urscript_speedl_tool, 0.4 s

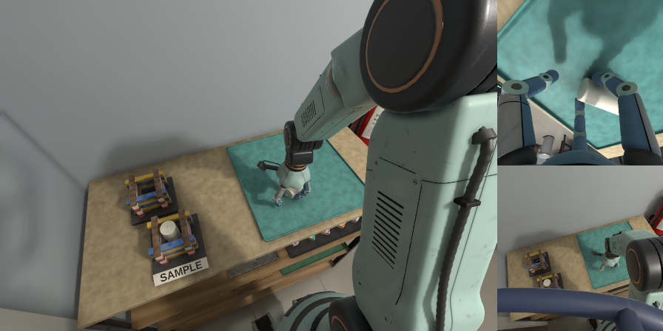R 125 602 376, 0 100 0, 69 0 72, 53, tips 0 -45 147, 27 14 150, -24 13 149. Base. Head -22 51. Camera 1533, 0 77 63, 100 0 0

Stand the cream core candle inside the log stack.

speedl(in_tool([0.000, 0.042, -0.069, 0.00, 0.00, 0.00]), a=5)
rq_move(167)
set_thumb([0.000, 0.000, 0.000])
set_index([-0.002, 0.002, -0.001])
set_middle([0.000, 0.000, 0.000])
set_base([0.000, 0.000, 0.000])
set_head([0.00, 0.00])
